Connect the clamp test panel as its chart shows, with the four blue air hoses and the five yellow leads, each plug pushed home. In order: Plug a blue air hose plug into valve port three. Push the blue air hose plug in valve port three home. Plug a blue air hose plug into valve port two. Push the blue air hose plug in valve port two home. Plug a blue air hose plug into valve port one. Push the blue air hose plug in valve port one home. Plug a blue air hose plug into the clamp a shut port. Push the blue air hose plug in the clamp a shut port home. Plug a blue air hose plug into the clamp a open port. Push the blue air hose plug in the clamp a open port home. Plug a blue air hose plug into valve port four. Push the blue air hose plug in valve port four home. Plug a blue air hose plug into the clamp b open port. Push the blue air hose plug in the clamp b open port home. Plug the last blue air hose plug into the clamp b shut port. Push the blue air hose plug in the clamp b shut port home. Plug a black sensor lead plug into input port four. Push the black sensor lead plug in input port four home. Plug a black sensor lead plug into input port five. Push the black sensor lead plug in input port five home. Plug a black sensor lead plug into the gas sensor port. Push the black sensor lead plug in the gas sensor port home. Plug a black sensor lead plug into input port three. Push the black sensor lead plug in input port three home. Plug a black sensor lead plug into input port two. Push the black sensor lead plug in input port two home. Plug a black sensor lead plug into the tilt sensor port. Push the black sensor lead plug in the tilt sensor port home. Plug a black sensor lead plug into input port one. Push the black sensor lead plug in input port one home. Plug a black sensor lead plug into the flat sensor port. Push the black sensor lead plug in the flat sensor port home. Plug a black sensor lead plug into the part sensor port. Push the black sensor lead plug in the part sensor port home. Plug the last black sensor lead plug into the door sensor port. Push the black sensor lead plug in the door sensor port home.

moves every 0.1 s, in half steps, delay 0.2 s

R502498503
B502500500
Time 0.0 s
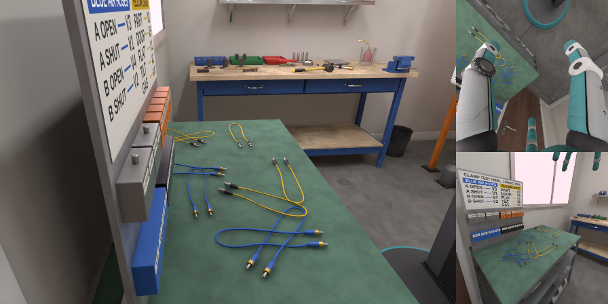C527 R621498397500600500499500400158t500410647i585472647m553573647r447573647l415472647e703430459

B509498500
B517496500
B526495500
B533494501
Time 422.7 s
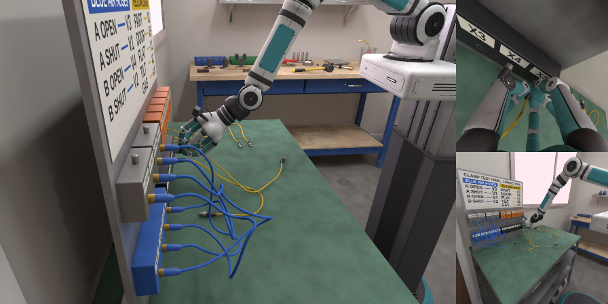C527 R470603449420559492509525596005t500490641i506497639m504507640r496513643l489491643e573480472

R500496503
hold
hold
hold
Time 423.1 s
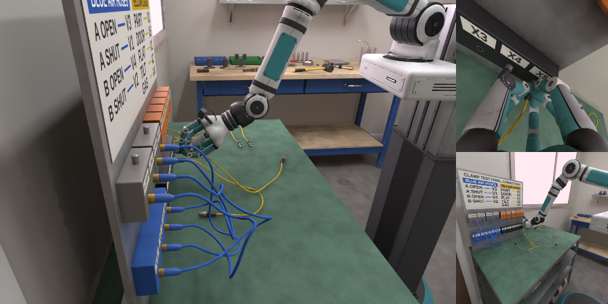C527 R470603449415551491506527596006t500490641i506497639m504507640r496514643l489491643e572483471

hold
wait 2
R500492503i481507484r513476479l524513479
R500490503t500509494i486505490m492487489r510481485l519511485
R500490503t500499501i500501501m500499500r502492497l505505497
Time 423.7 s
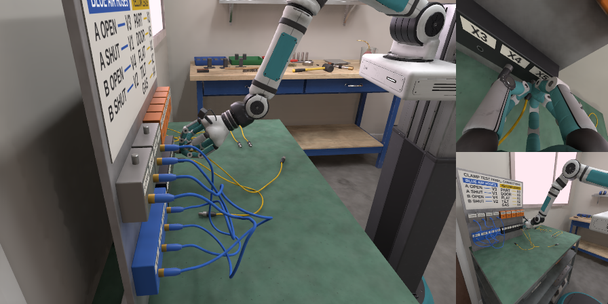C527 R470603449415551491506527596006t500490641i506497639m504507640r496514643l489491643e572483471

R500490503t500490505i513497506m508509506r494503503l492501503
Rt500488505i516496506m510512506r492506503l489500503
R500496503i513497505l489500503
Rr493503502l491502503
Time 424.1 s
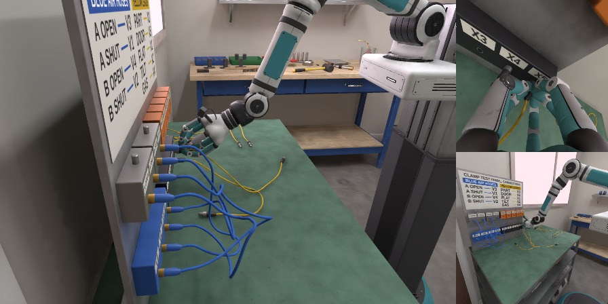C527 R470602449414551491506527596010t500486643i509496642m506508642r495515644l487491644e573482471

Ri503499501r496501501l496501501
R509500505t500495500i505498500m503504500r496503500l496500500
R514504505500498503500t500494500i506498500m503505500r497504500l496499499
R508510504
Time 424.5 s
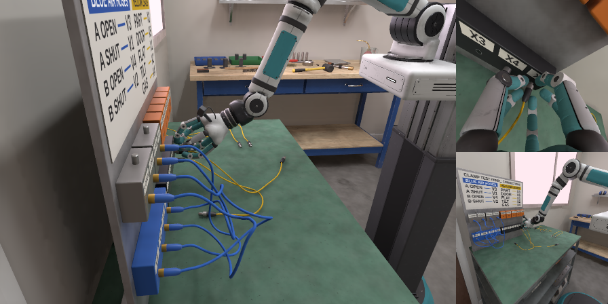C527 R470602449414551491506527596031t500477647i522493646m514519646r486519647l476492647e573482471

R502514503t500503500i498501500m499499500r501498500l502501500
R500510503i496501500m498497500r503496500l504501500
R501504502t500505500
R504500502t500505500i495501500m498496500r503496500l505501500
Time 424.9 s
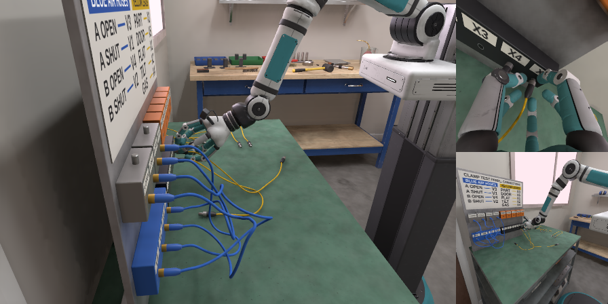C527 R471604449414550491505527596040t500472647i527492646m516523646r484522647l473491646e572483471

Rt500505500i496501500m498496500r503496500l504501500
Rt500505500i496502500m498496500r503496500l504501500
R501498502t500505500i495502500m497496500r503496500l505502500
Rt500505500i495502500m497497500r503496500
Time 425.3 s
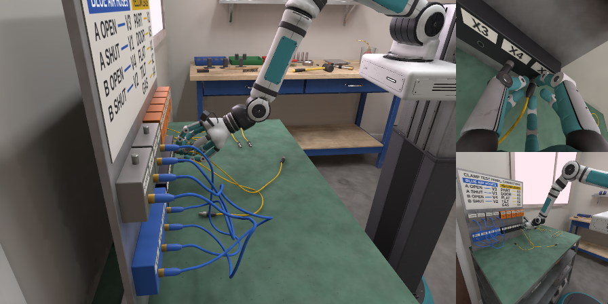C527 R471605449414550491505527596028t500479647i521493647m513518646r487518647l479493647e572484471

Rt500505500i495501500m497497500r503496500l505502500
Rt500505500i495501500m497496500r503495500l505502500
Rt500505500i495502500m497496500r500499500l500500499
Rt500500499i495502500m497496500r500500499l499500499
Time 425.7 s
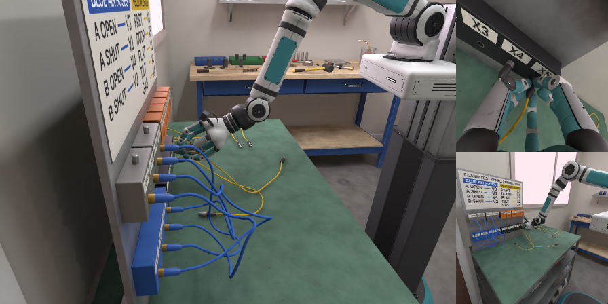C527 R471605449414550491505527596018t500484647i517495647m511515646r490514647l482494647e572484471

Rt500499499i494502500m497496500
Ri499500499m497496500
Rm497495500
R498500501t500506497i490504494m495493495r506492495l508503496
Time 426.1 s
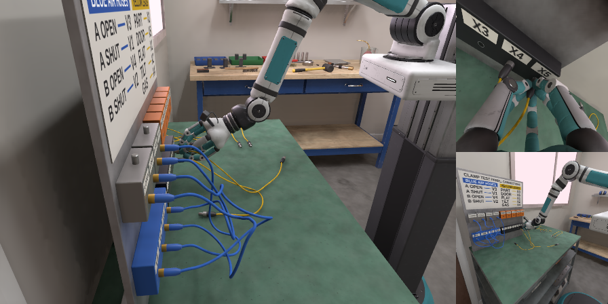C527 R471605449414550491505527596013t500486647i512496648m507511647r490514647l482494647e572484471

R496500501t500516491i476508484m487482484r514480485l522507486
R492500503t500524484i466512472m481473471r520472474l533511475
R490502503t500524483i464512469m481472470r521471472l535512472
R488506501i465512469
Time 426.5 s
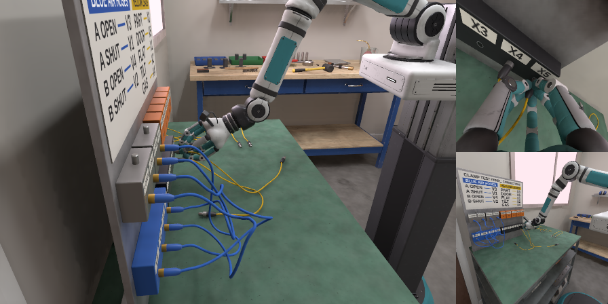C527 R471605449414550491505527596009t500488646i510496646m505508646r491512646l483494646e572484471

R486508501502500499500l533512473
R486508501m483473472
R483510501m482473471l533511473
hold
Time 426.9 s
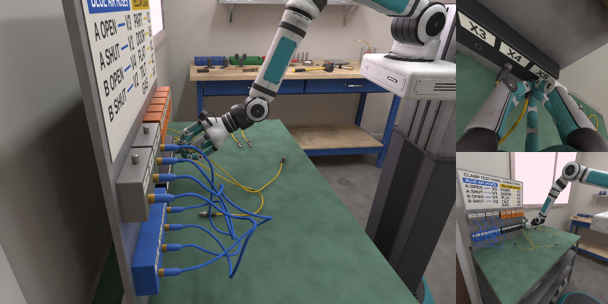C527 R470604449413549491505527596006t500489645i509497646m504508645r492512645l484494645e571485471

R486510501
R486512501
R486514501
hold
